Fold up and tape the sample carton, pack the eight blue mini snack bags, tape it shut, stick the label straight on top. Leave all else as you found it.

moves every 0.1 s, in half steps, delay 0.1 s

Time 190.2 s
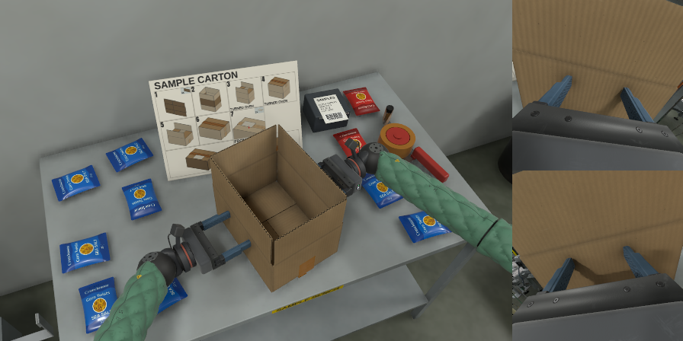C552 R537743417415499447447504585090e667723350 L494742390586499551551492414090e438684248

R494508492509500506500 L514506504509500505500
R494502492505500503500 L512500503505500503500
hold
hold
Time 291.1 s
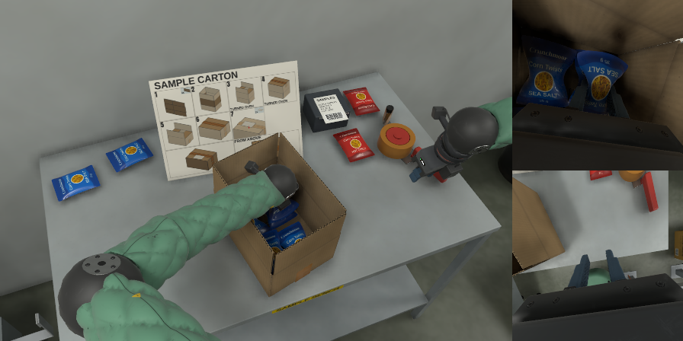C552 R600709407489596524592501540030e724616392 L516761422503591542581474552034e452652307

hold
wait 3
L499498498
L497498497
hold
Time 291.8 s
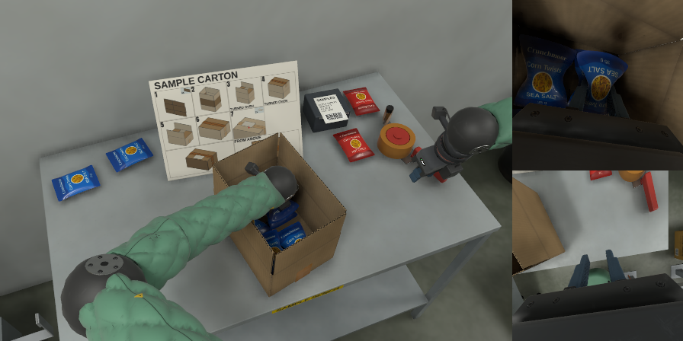C552 R600709407489596524592501540030e724616393 L516762422503591542581474552034e452652307

hold
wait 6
L499500496502500501536
hold
L501500496
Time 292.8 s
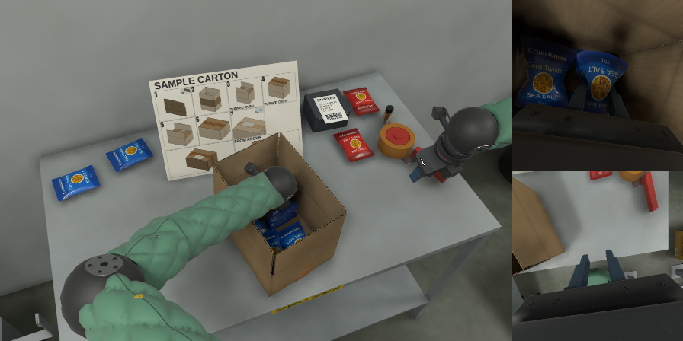C552 R600709407489596524592501540030e724616393 L516762422502590543581474552034e451652307

L501498498
hold
hold
hold
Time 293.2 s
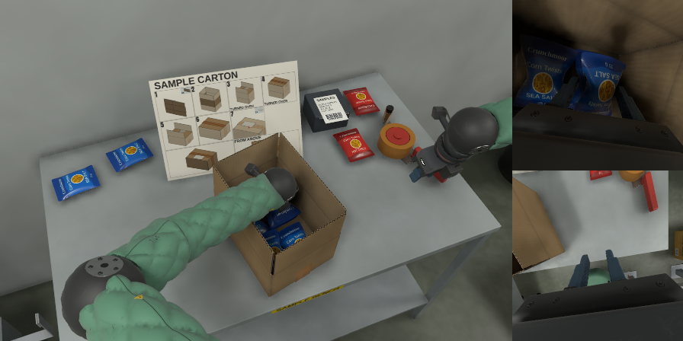C552 R600709407489596524592501540030e724616393 L516762422502590543581473552070e452653307

hold
hold
hold
hold
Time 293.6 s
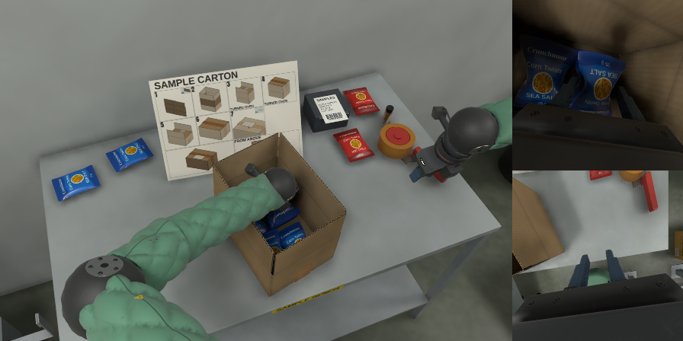C552 R600709407489596524592501540030e724616393 L516762422502590543581473552070e452653307

L498484493
L496470491
L493452488
L492440483e486470496
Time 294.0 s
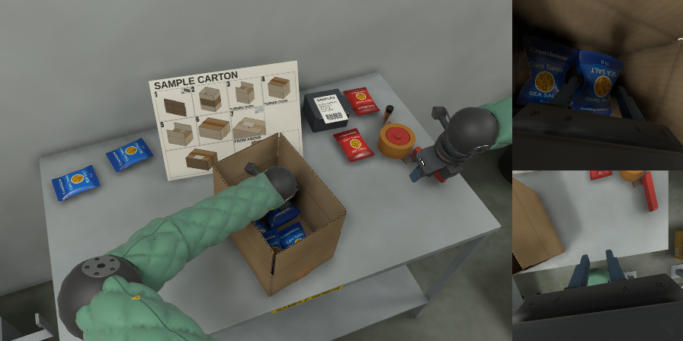C552 R600709407489596524592501540030e724616393 L516759421502590543581473552070e449650305

L493422486e484458498
L497410489e484454498
L498404493e486454498
L498402493e488454499
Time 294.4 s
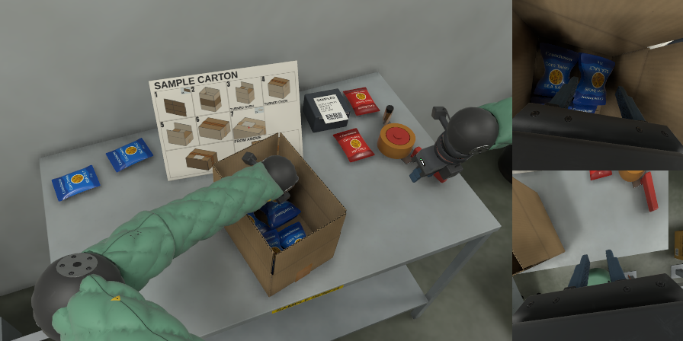C552 R600709407489596524592501540030e724615392 L515743419502590543581473552070e444640303

L495404495e488456497
L495400495e488454497
L493402494498498499500e490456497
L485404494498496499504e491456495
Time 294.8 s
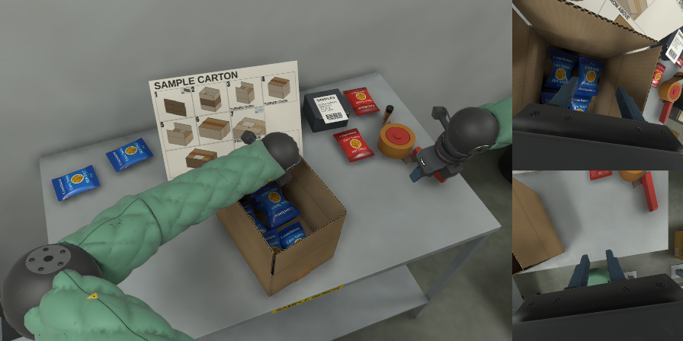C552 R600709407489596524592501540030e724615393 L514723418502590543581473552070e440629300

L469412492498492499500e487460488
L447430488498486499509e486468484
L426450484496478501500
L412466483496474501505
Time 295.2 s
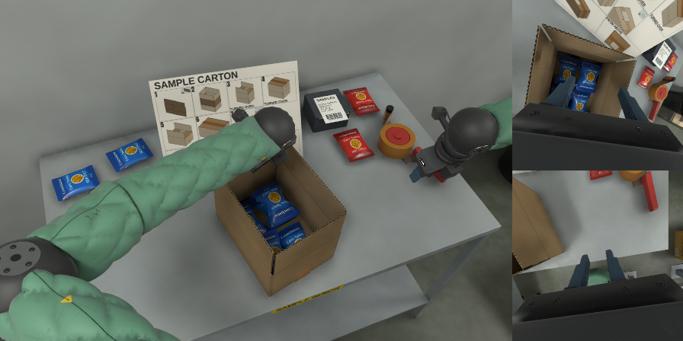C552 R600709407489596524592501540030e724615393 L506707417499591542577474558079e436621295

L402488478496472501500
L403498476496472501505e484498473
L400506473493470502500e486496476
L404510472493470502505e489502478
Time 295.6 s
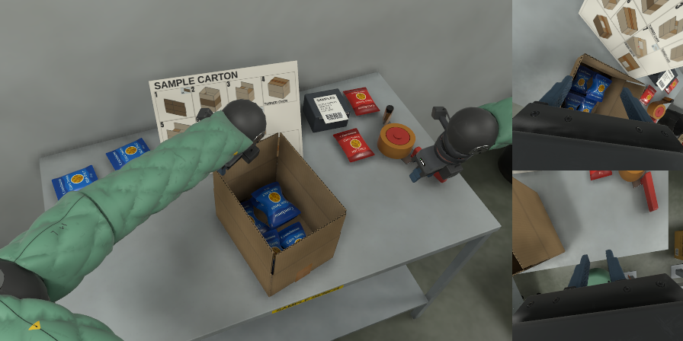C552 R600709407489596524592501540030e724616392 L487705413491592537564477573089e431619286

L403512474495470503500e491510481
L407510477496472501504e492506483
L405516475495472503500
L406512479495472503504
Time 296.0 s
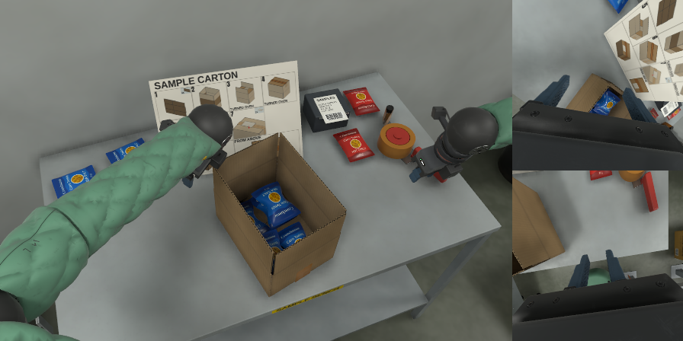C552 R600709406489596524592501540030e724616392 L467708408483594531548480586098e428620280

L409520478495472503500
L409524478496470501504
L410526480496470501500e504514507
L410530480495468503500e507514512
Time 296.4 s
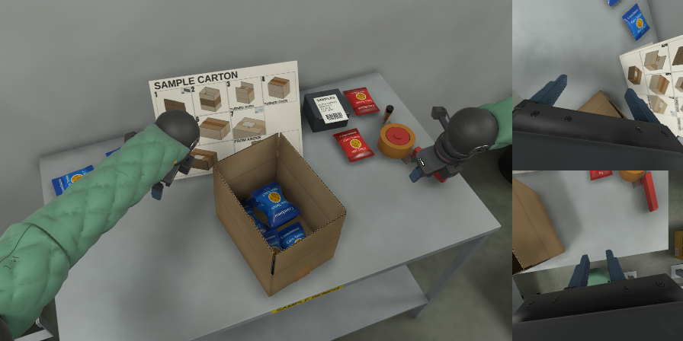C552 R600709406489596524592500540030e724616392 L448712403476594523529484594106e426622276

L414532481495468503500e508518515
L413540477493468502504e510526517
L419542478493470502500e512528524
L422546481495468503500e515530529
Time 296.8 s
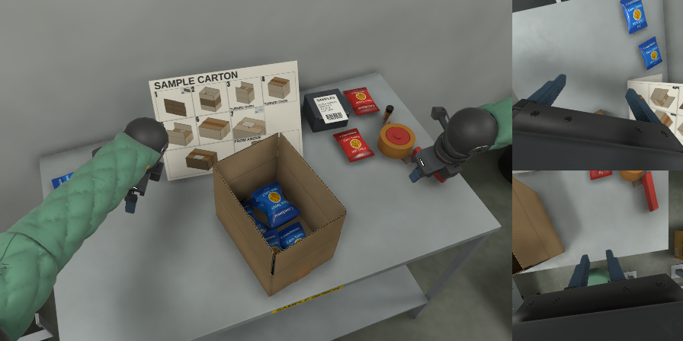C552 R600709406489596524592500540030e724615393 L430720400471595513507489599110e426625276

L427554480495466503500
L429556479495466503500
L433558480495468503500
L435556481495470503500
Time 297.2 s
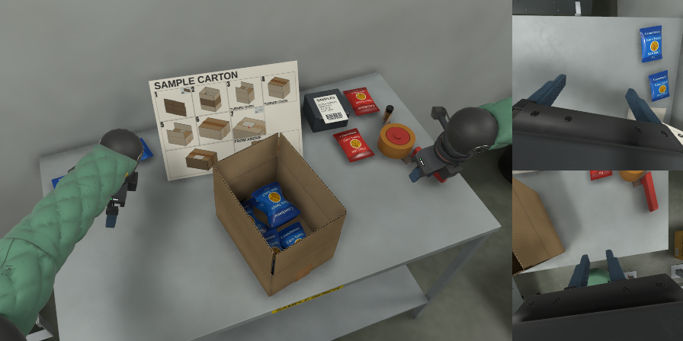C552 R599709406489596524592500540030e724615392 L415732396468595502484492598110e428631279

L433560480495468503500
L434558482495468503500
L444552485495472503500
L452542485496476501500
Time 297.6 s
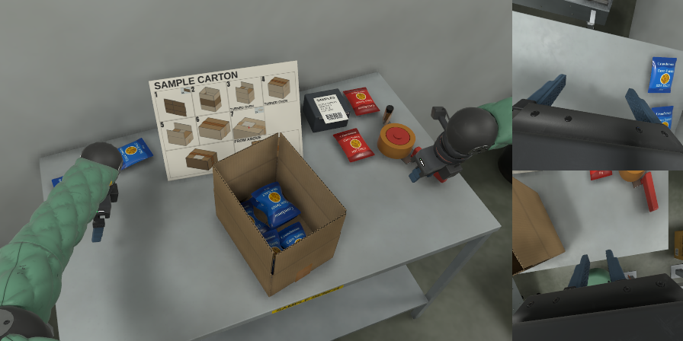C552 R599709406489596524592500540030e724615392 L401745393468594491462496593110e433639284

L466530489498482501500
L475520491498488501500
L489508495499494502500
hold
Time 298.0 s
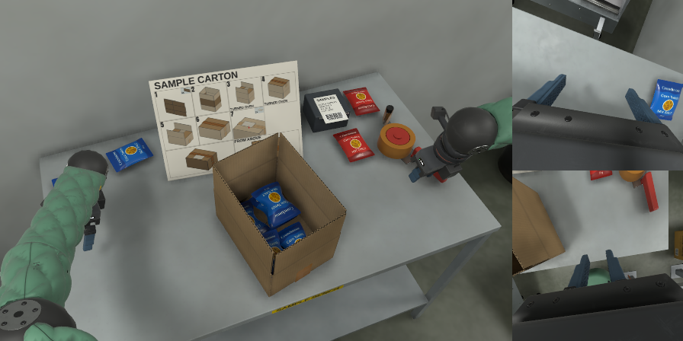C552 R599709406489596524592500540030e724615392 L394752391469594485452498588110e435643288

hold
hold
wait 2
L502496499
hold
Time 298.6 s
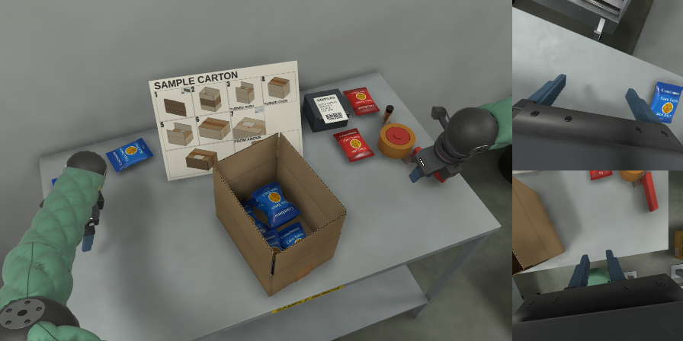C552 R599709406489596524592500540030e724615392 L394752391468594485451497587110e435643288

L504494499
hold
L502496499
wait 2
B503500500
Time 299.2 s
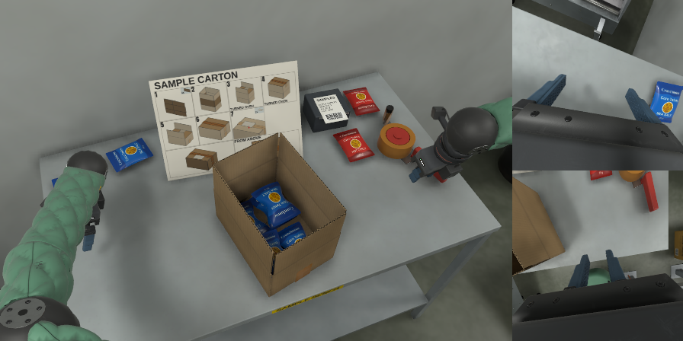C552 R599709406489596524592500540030e724615392 L394752391468594485451497587110e435643288

B506500500
B510500500
B513500500
B516500500
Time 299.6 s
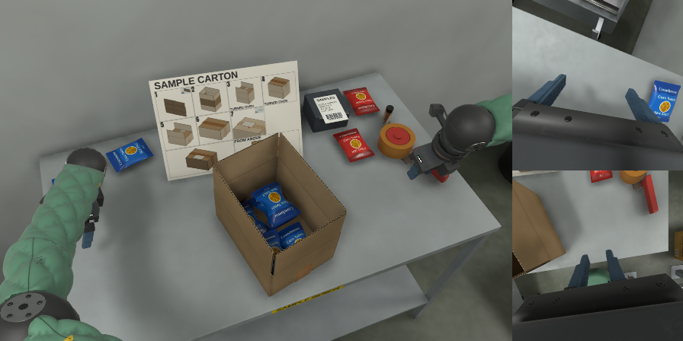C552 R598708410489596524592500540030e723615396 L393751394468594486452497587110e434643292

B518500500
B521500500
B523500500
B525500501
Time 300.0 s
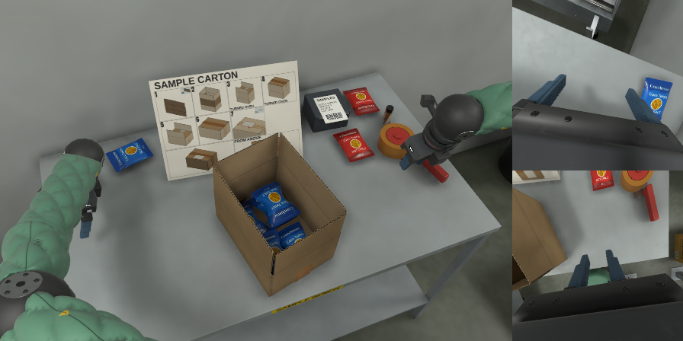C552 R595709417489596524592500540030e719615404 L390751402468594485451497587110e431643299

B527500501
B529500500
B530500500
B530500500
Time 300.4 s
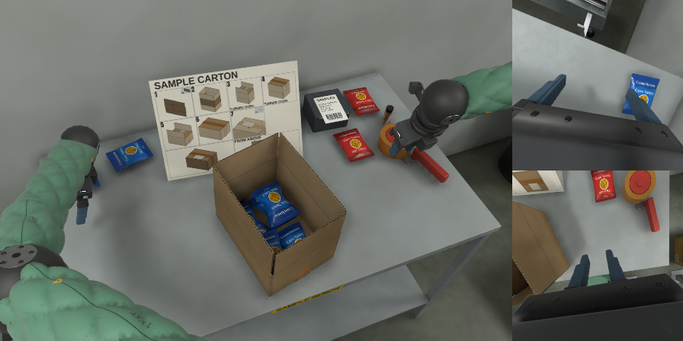C552 R590709428489596524592500540030e715615414 L385752413468594485451497587110e426643310

B530500500
B530500500
B530500500
B528500500
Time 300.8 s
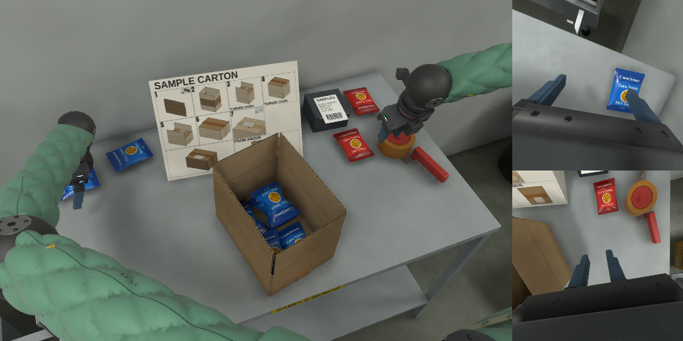C552 R585709439489596524592500540030e710615426 L380752424468594485451497587110e421643320

B527500500
B525500500
B524500500
B521500500
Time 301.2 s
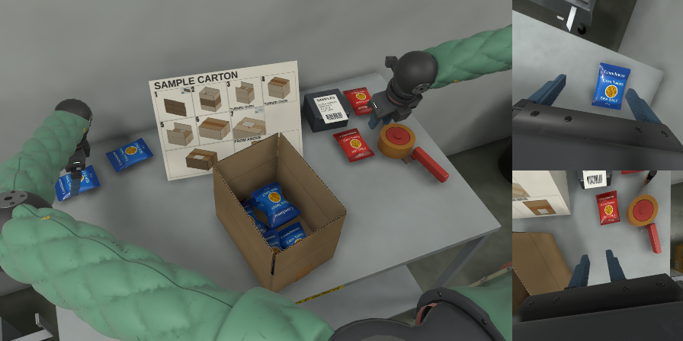C552 R581709449489596524592500540030e706615435 L376752433468594485451497587110e417643330

B519500500
B516500500
B513500501
B509500500
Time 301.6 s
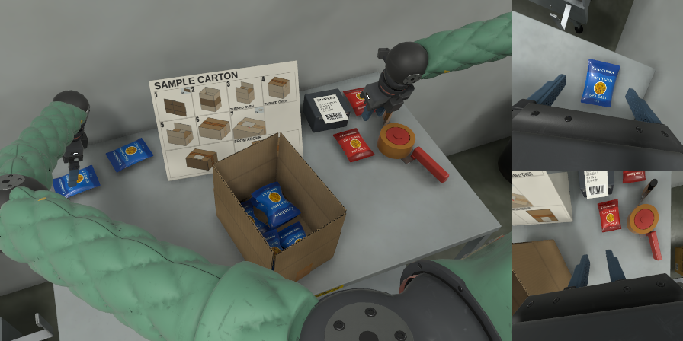C552 R578709455489596524592500540030e703615442 L373752440468594485451497587110e414643336

B506500500
hold
hold
hold
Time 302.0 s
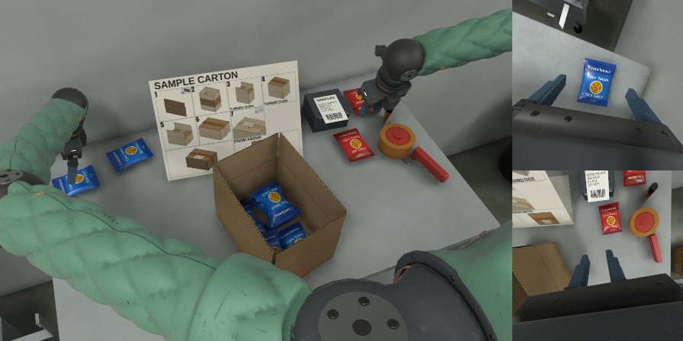C552 R577709457489596524592500540030e702615443 L372751441468594485451497587110e413643337

hold
hold
L502504499
L502512499
